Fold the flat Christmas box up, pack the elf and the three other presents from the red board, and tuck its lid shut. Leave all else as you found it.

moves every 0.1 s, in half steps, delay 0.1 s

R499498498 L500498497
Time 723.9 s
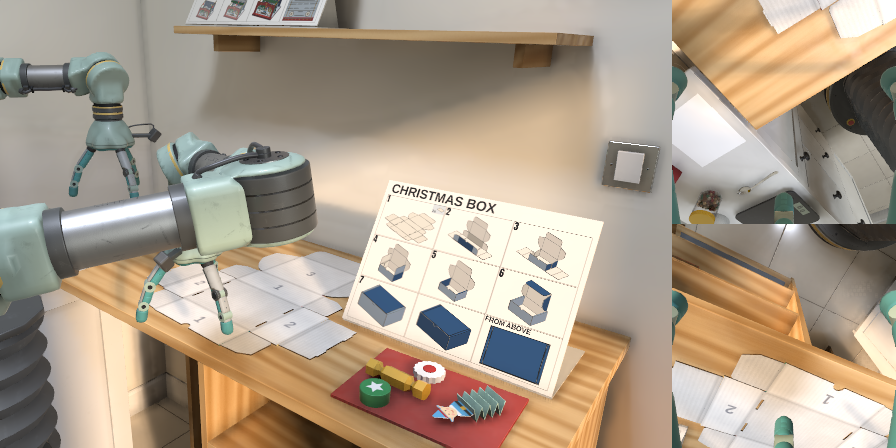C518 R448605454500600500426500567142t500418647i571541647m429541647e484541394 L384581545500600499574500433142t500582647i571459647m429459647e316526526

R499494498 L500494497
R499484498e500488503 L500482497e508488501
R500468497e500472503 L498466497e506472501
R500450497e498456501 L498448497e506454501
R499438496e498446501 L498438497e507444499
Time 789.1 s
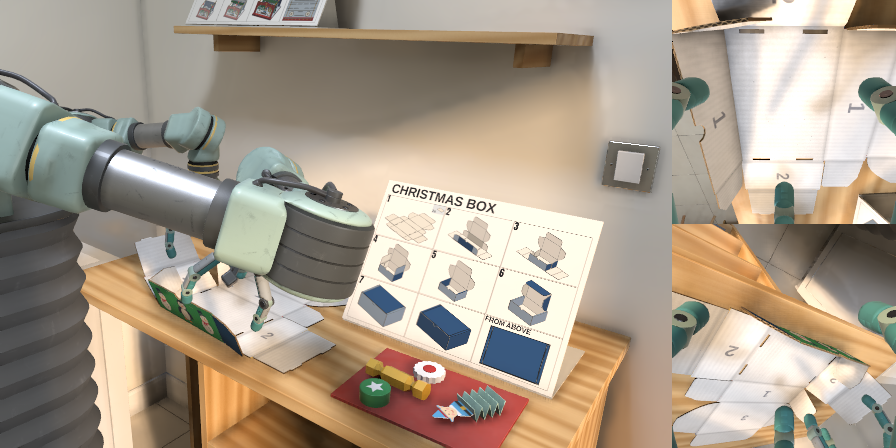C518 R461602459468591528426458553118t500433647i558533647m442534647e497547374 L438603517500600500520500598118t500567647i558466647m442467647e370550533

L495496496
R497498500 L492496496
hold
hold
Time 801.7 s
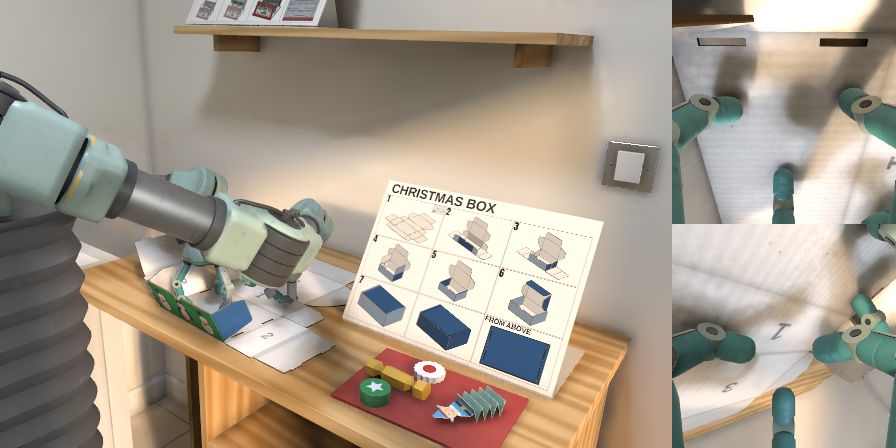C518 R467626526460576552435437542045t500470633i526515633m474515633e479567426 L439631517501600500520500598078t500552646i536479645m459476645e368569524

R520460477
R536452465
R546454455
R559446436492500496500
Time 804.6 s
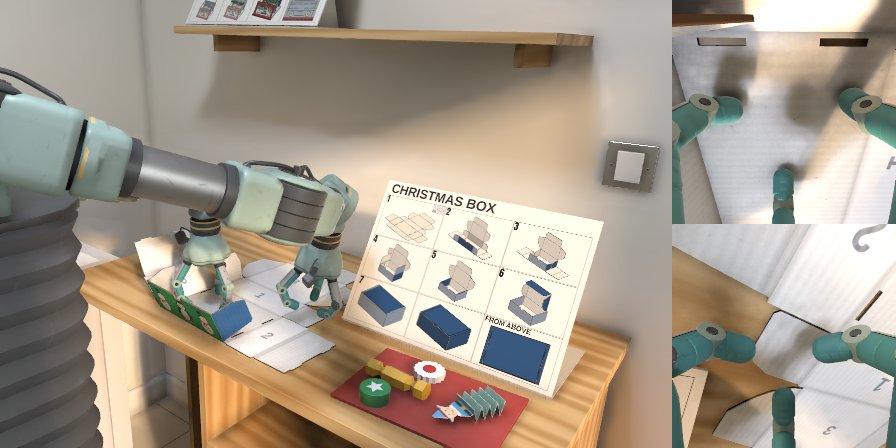C518 R491629504483598513426479564045t500470633i526515633m474515633e484554430 L439631517501600500520500598078t500552646i536479645m459476645e368569524

R497524502
R497518500
hold
hold
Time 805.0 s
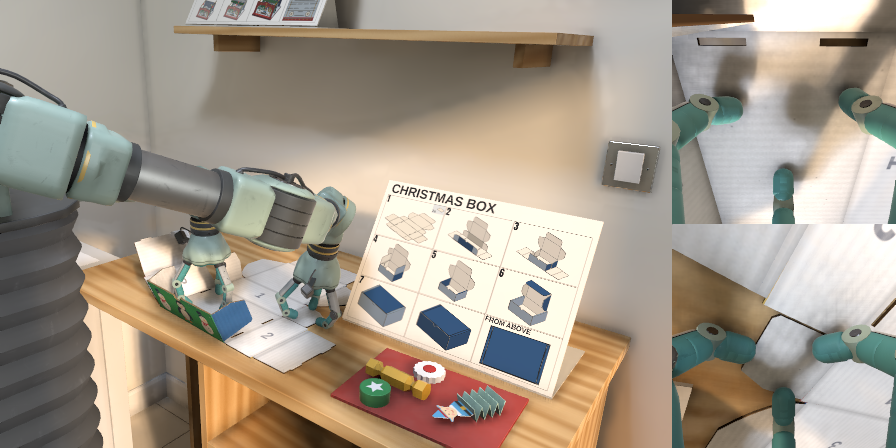C518 R491634505484598513426479564044t500470632i526515633m474515633e481557432 L439631517501600500520500598078t500553646i536479645m459476645e368569524

hold
R496506501t500499502
R495508504
R492508506
R487508510
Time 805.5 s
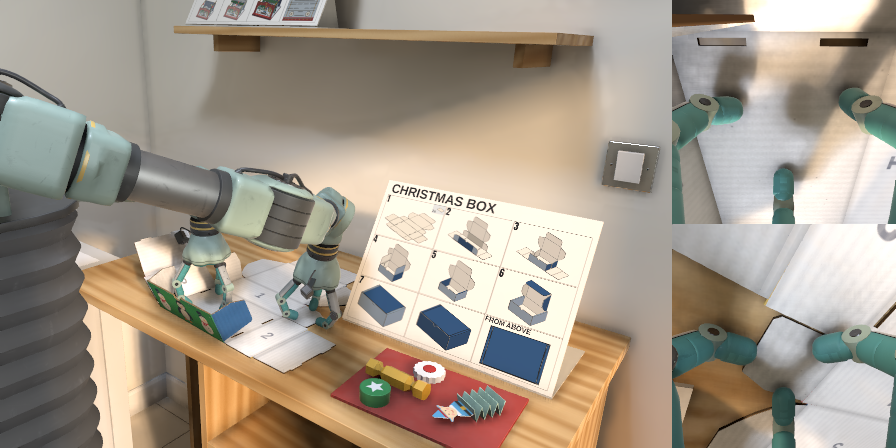C518 R491634505485598513426480564044t500471631i526515633m474515633e481557433 L439631517501600500520499598078t500553646i536479645m459476645e368569524

R481506512501500502500t500498503
R480506513
R480508513
R483506510
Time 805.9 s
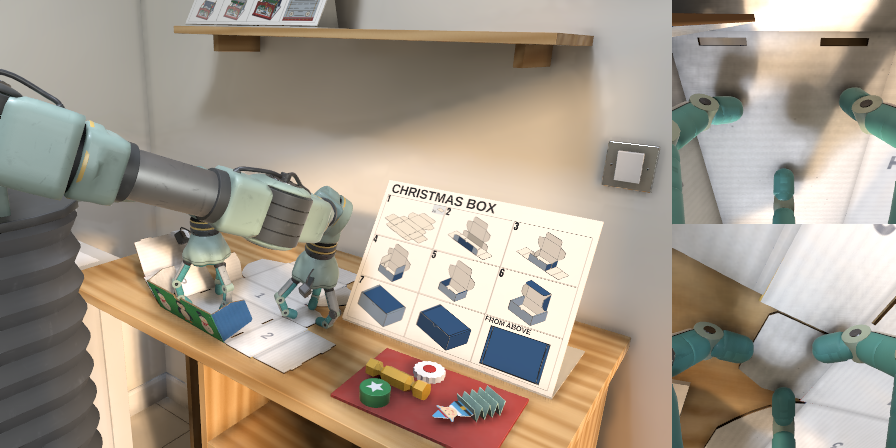C518 R491634506486598513426481565046t500468632i526515633m474515633e480557434 L439631517501600500520499598078t500553646i536479645m459476645e368569524

R484496509t500503502
R484486509t500505502
R483478510t500506501
R483472510504500502500t500508500
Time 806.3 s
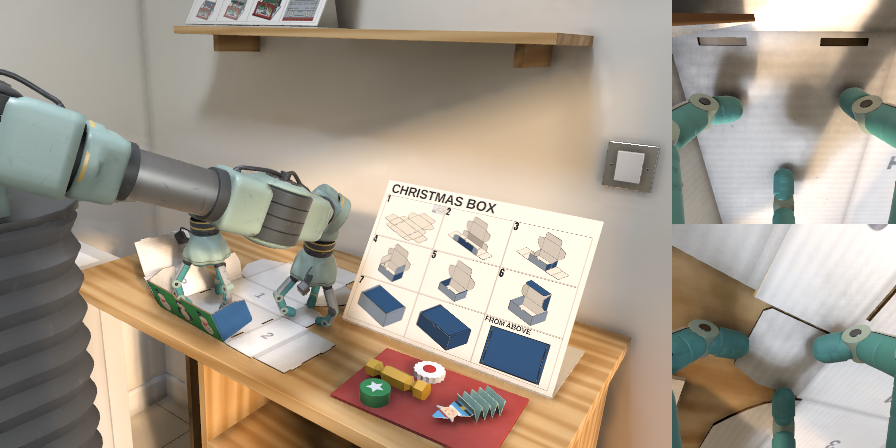C518 R490633507485598512426481565049t500464636i526515633m474515633e481556434 L439631517501600500520500598078t500553646i536479645m459476645e368569524

R481468512507500502500t500510497
R480470510508500501500t500512496
R482478509t500513495
Rt500514494
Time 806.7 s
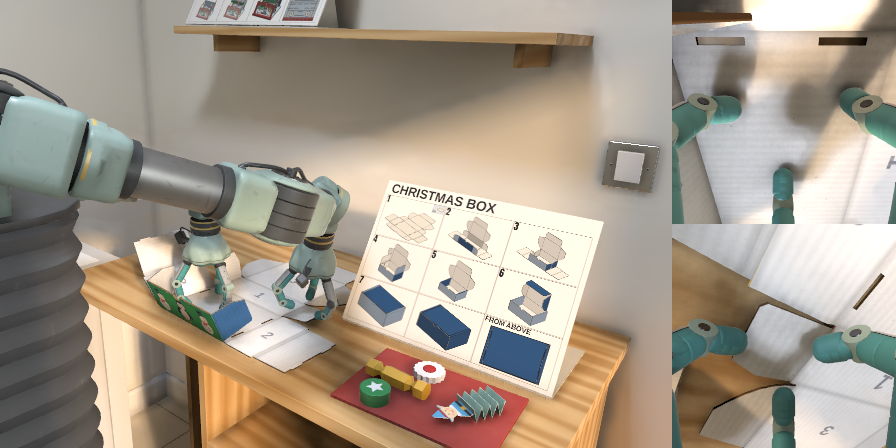C518 R489629508486598515426480564049t500463637i526515633m474515633e483555432 L438631517501600500520499598079t500553646i537478645m460476645e368569525

Rt500514493
Rt500513493
R482500509502500503500t500512494
Rt500511495
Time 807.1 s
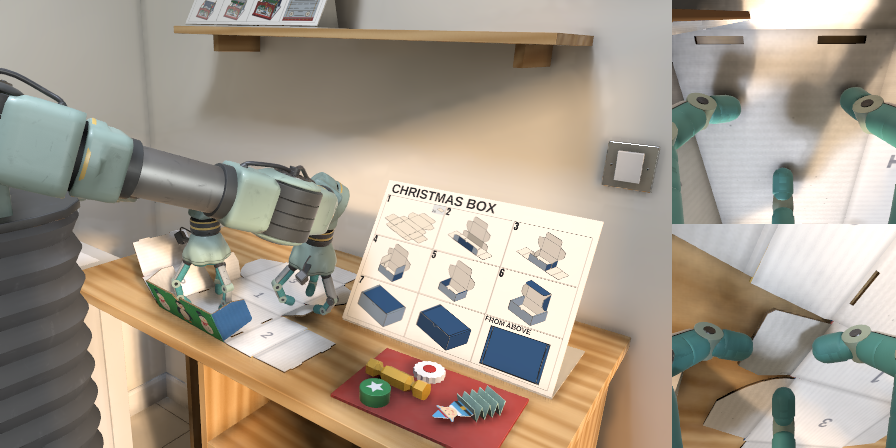C518 R489627508486598516426479564046t500468633i526515633m474515633e483554431 L438631517501600500520499598079t500554646i537478645m461476645e368569525

hold
hold
Rt500509498
Rt500508499
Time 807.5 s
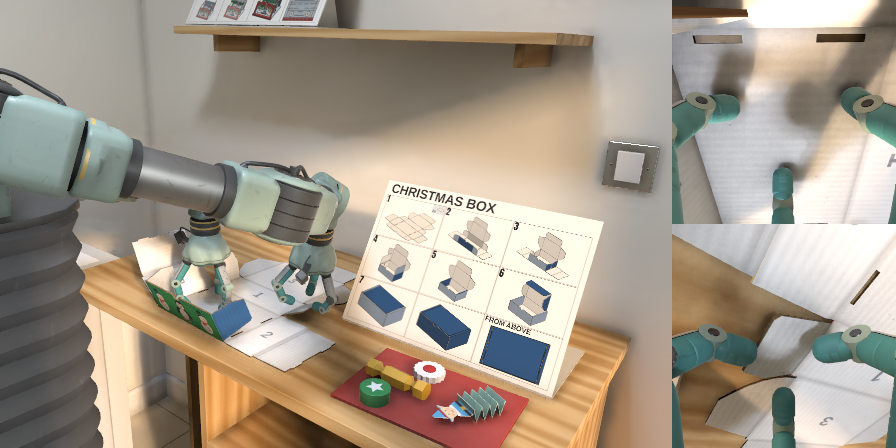C518 R489627508486598516426479564044t500471630i526515633m474515633e484554431 L438631517501600500520499598080t500554646i538478645m461476645e368569525

hold
R477490512512498503500t500507500
R470474517528496507500
R461462522540494513500t500507500e525510444
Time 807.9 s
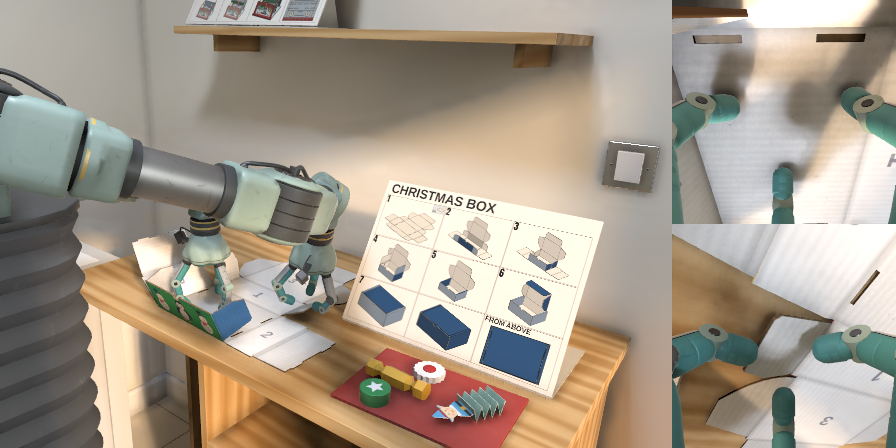C518 R489626508486597519426477563044t500471631i526515633m474515633e485554428 L438631517501600500520500598080t500554646i539477645m461476645e368569525

R455460526544492519500
R447468532542492526500t500505501
R445480536537492532500t500501503
R444494539530494533500t500496505
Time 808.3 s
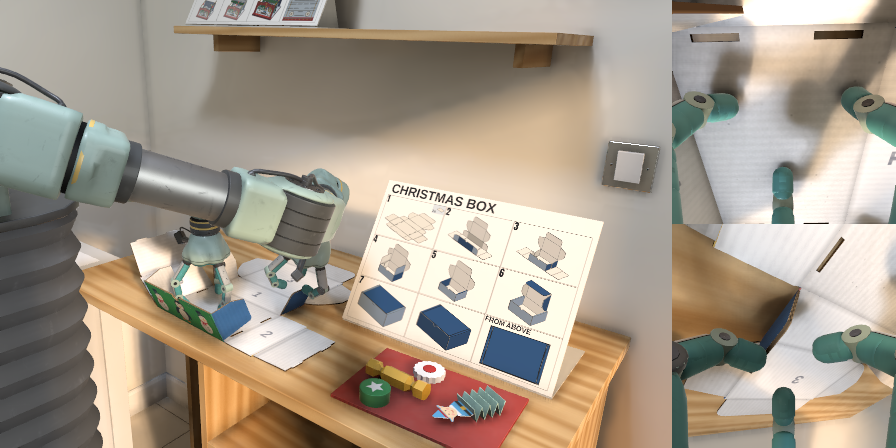C518 R483618513475588541427455552038t500480628i526515633m474515633e488557420 L438631517501600500520500598080t500554646i539477645m461477645e368569524

R442506543526494531500t500492506
R445514546518496521500t500493503
R445520544511498512500t500494501
R450534540t500495501
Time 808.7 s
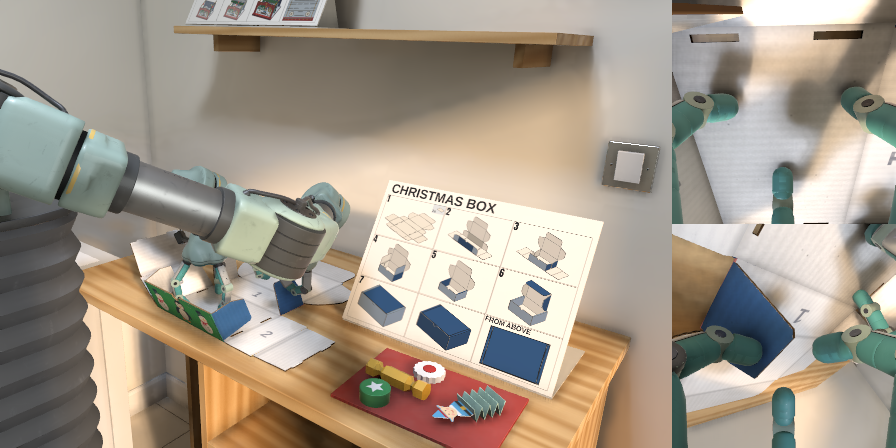C518 R473619521460577551434438542043t500473634i526515633m474515633e483564423 L438631517501600500520500598080t500554646i539477645m461476645e368569524

R455544534t500496500
R470540523
hold
R502494496
